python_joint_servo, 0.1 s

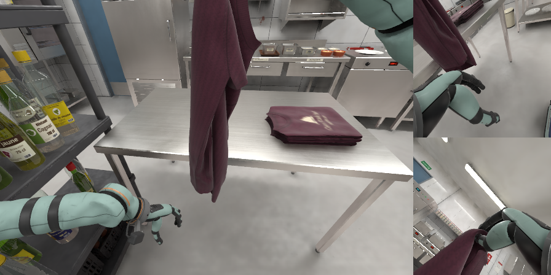R joints 128 28 -51 73 46 -98 90, 605 48 601, 88 -1 -47, 47 0 88, 0, tips 13 37 102, 17 49 105, 5 48 105. L joints 52 76 -59 130 77 -54 60, 405 167 -19, -25 -18 -95, -85 51 12, 53, tips 13 -6 105, 18 -72 105, 4 -72 105. Torso joints 179. Base. Head 8 25. Camera 196 15 490, 79 13 -60, 14 -99 -3
right.servo_j([2.243, 0.487, -0.890, 1.266, 0.809, -1.706, 1.574])
right.gripper.move(0.000)
right.move_thumb(0.013, 0.037, 0.102)
right.move_index(0.017, 0.049, 0.105)
right.move_middle(0.005, 0.048, 0.105)
left.servo_j([0.906, 1.331, -1.021, 2.267, 1.336, -0.951, 1.046])
left.gripper.move(0.053)
left.move_thumb(0.013, -0.006, 0.105)
left.move_index(0.018, -0.072, 0.105)
left.move_middle(0.004, -0.072, 0.105)
torso.move(0.179)
base.move(0.000, 0.000, 0.000)
head.move(0.140, 0.436)

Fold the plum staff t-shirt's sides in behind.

right.servo_j([2.239, 0.487, -0.891, 1.270, 0.807, -1.708, 1.578])
right.move_thumb(0.017, 0.063, 0.086)
right.move_index(0.017, 0.027, 0.094)
right.move_middle(0.004, 0.037, 0.099)
left.servo_j([0.688, 1.143, -0.845, 2.301, 0.990, -1.061, 1.478])
left.move_thumb(0.013, -0.007, 0.105)
left.move_index(0.018, -0.071, 0.105)
torso.move(0.181)
head.move(0.141, 0.436)
